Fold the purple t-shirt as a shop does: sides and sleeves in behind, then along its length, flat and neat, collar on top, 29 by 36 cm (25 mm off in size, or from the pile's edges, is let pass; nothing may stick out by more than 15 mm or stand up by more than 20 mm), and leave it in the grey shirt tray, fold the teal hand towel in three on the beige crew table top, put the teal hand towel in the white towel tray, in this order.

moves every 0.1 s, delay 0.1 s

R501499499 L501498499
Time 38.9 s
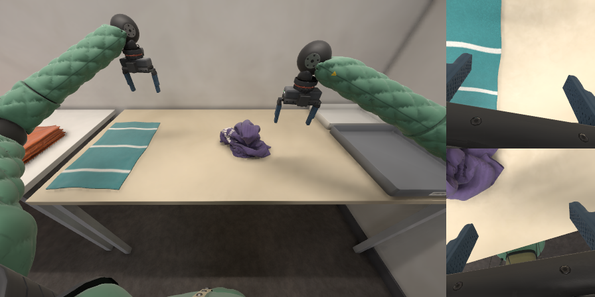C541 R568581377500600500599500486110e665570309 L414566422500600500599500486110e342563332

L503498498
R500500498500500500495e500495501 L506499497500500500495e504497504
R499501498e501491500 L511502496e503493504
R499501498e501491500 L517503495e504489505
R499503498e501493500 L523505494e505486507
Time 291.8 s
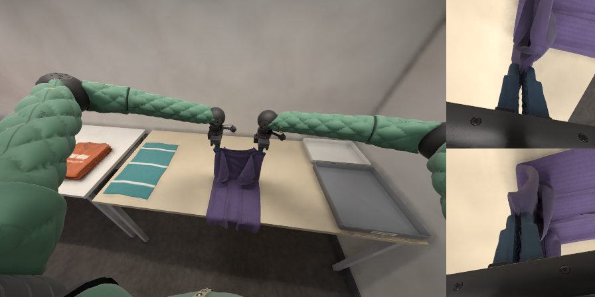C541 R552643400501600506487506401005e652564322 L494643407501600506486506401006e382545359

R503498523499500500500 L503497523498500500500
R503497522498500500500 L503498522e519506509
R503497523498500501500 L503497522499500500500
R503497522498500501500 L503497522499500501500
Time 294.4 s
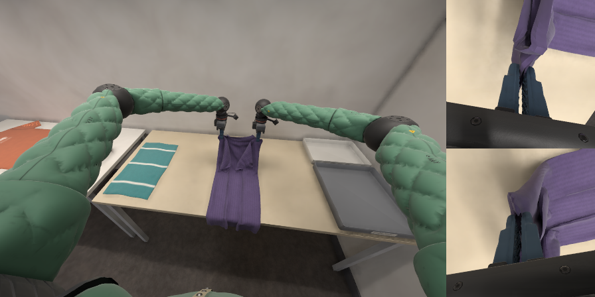C541 R557651436499600490487490401005e628569338 L500650443499600490486490402006e407556369

R501500507 L501500507
R501500509499500500500 L501499509499500500500
R501500510 L501500510
R501500510 L501499510
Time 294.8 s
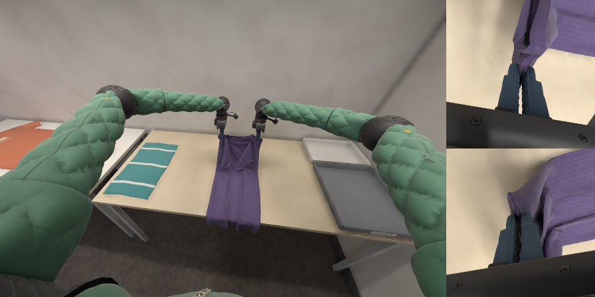C541 R557651439499599489487489401005e626570339 L500651447499599490486490402006e410557369

R502500509 L501499510
R501499508500500500500 L501498509
R501499507 L501499507500500500500
R500499505499500500500 L501499505
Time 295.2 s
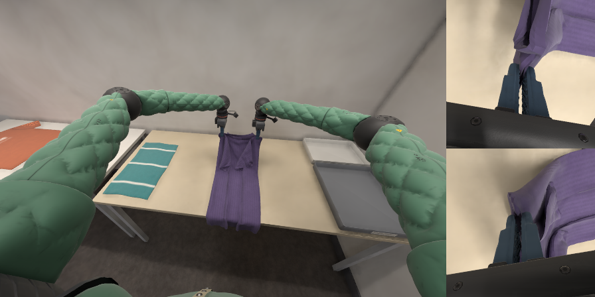C541 R558652444499599489487489401005e622571341 L500651451499599489485489402006e413559370

R501499503 L500499502
hold
hold
L500498499
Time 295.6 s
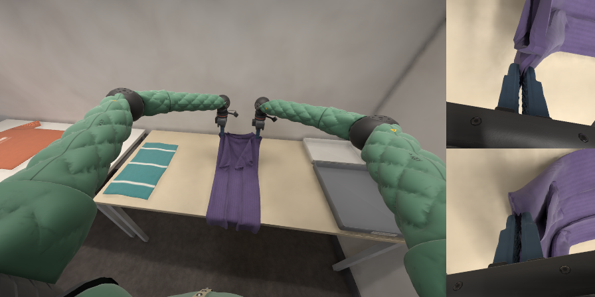C541 R558652446499599488487488402005e620571342 L501652453499599489486489402006e415560370

hold
hold
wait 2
R500498501 L500499501
R500499504 L500499504e521510504
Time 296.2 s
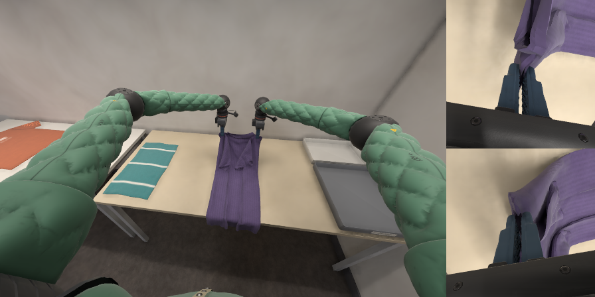C541 R558652446499599488487488402005e620571342 L501652453499599489486489402006e415560370

R501499506 L501499506e525509505
R501500507 L501499508
R502499509 L502500509
R501501509 L502501509
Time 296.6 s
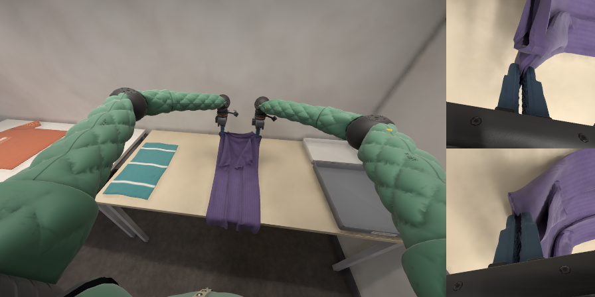C541 R558652448499599488487488402005e618572343 L501652456499599489486489402006e418560371

R502500510 L501500510
R501500510 L500499510
R501499510 L501499509
R501499509 L501499508
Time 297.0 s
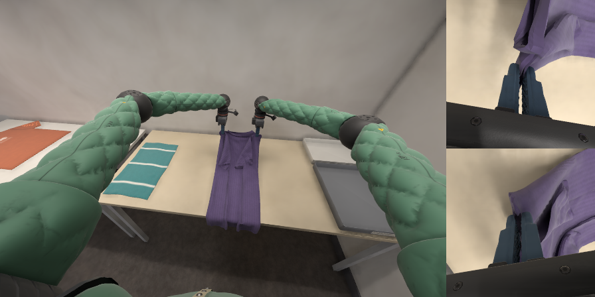C541 R559653453499599488487488402005e613573345 L501653460499599489486489402006e422562371

R501499507 L501500507
R501499505 L500500505
R501499502 L501499502
hold
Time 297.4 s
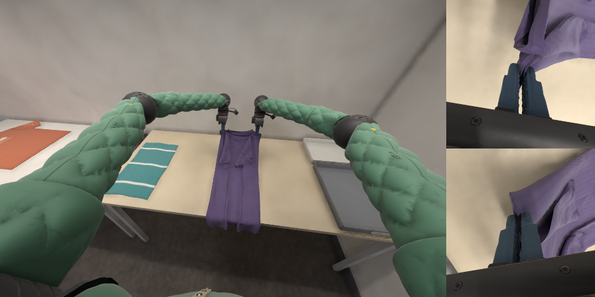C541 R559654456499599488487488402005e609573346 L502654464499599489486489402006e426564372

hold
hold
hold
hold
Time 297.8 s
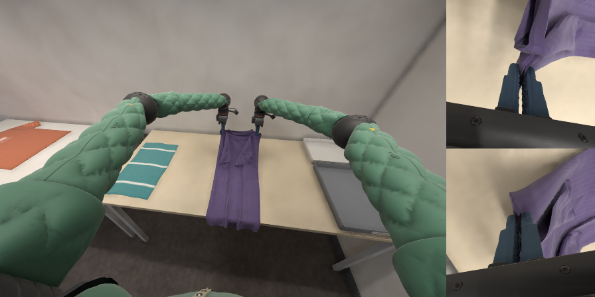C541 R559654457499599488487488402005e609573346 L502654464499599489486489402006e426564372

hold
hold
hold
hold
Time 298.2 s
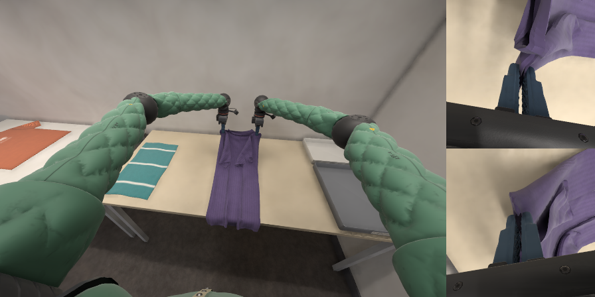C541 R559654457499599488487488402005e609573346 L502654464499599489486489402006e426564372

hold
hold
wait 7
R501498501 L500498501
R501499503 L500498503
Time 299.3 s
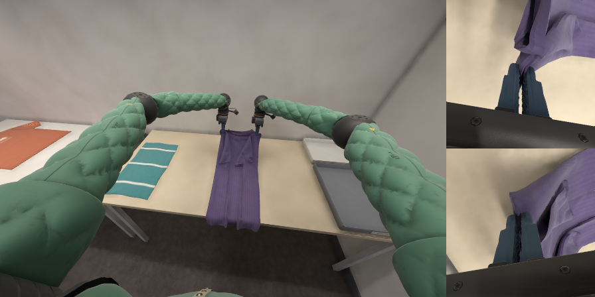C541 R559654457499599488487488402005e609573346 L502654464499599489486489402006e426564372

R501499505 L501499505
R501500506 L500500507
R501499506 L501500507
R501500506 L500499506
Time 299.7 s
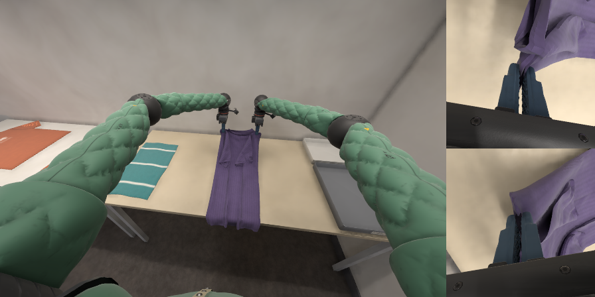C541 R560655460499599488487488402005e605574348 L502654467499599489486489402006e429565372

R501499505 L501498505
R500499503 L500498504
R501498501
hold
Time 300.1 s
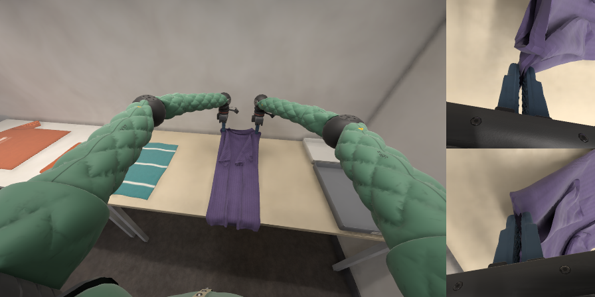C541 R560655462499599488487488402005e602574348 L503655470499599489485489402006e433567372

hold
hold
hold
hold
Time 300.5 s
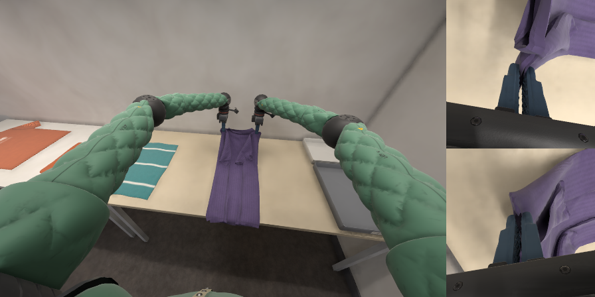C541 R560655462499599488487488402005e602574349 L503655470499599489486489402006e433567372

hold
hold
hold
hold
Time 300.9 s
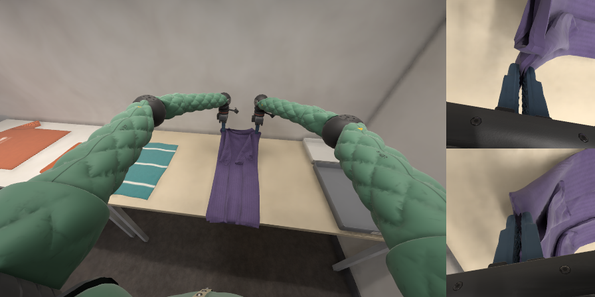C541 R560655462499599488487488402005e602574349 L503655470499599489486489402006e433567372

R499497495 L499497495
R499495491501500500500 L499495491e513506500
R498493484 L498493485e505500500
R497491478502500500500 L498490479501500500500
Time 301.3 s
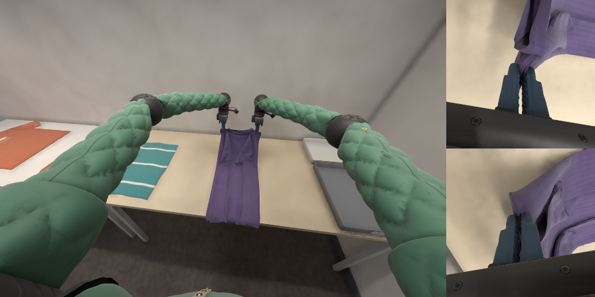C541 R560654460499599489487489401005e604574348 L503654467499599489486489402006e431565372

R496489473 L497489472502500500500
R496488469502501500500 L496488468502500500500
R495487466502501500500 L496488467502500499500
R495488465502500500500 L496488466502500499500e481494497
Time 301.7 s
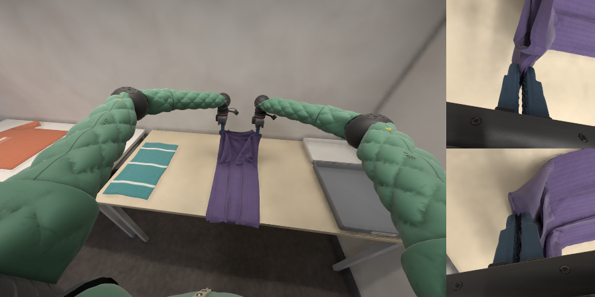C541 R558650449499600492487492401005e617571343 L501650457499600492485492401006e419559371

R495488466502500500500 L496488466502500500500
R496489467502500500500 L496488467502500500500
R497488469502500500500 L496489468502500500500
R496488469502500500500 L496488469503500499500e486494496
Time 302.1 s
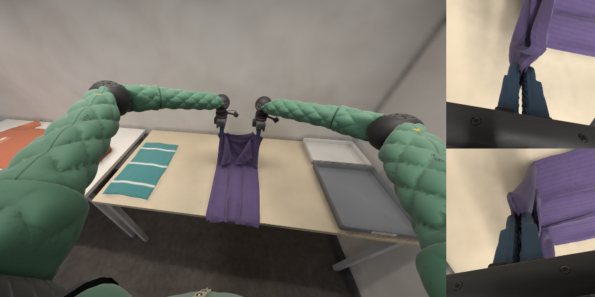C541 R556646436500600496487496401005e630567337 L499646444499600496486496401006e406553369

R495487469502500500500 L496487469503500499500
R496487468503500500500 L495487469503499500500
R496487468503500500500 L496487468503500500500
R496488467503500500500e512495492 L496488467503500499500e487496495
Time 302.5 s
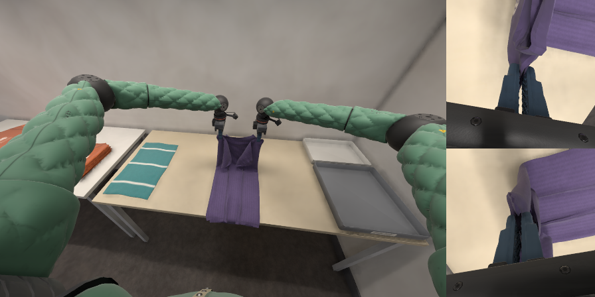C541 R554642424500600500487500401005e639565332 L498642431500600501486501401006e396548365

R497491468503500499500 L495490468503500499500e488496495
R496494467503500499500 L495494467503500499500e489496495
R496500467503500500500 L495500466503500500500
R496505466504500500500 L496505466503500500500
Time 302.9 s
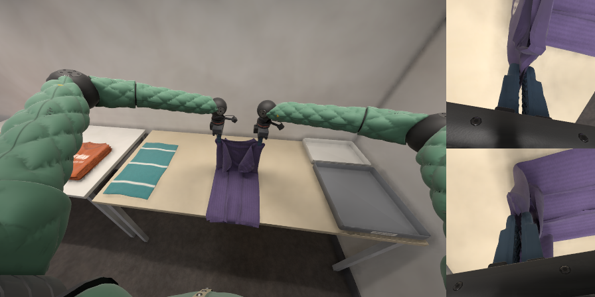C541 R553639411501600505487505401005e646561327 L496639419501600506486506401006e388544362

R496512466504500500500 L495513466503500500500
R495518465504500500500 L495519465504500499500
R495525465503500499500 L495524465504500499500e493513498
R495528464504500499500 L495528464504500499500e496514499
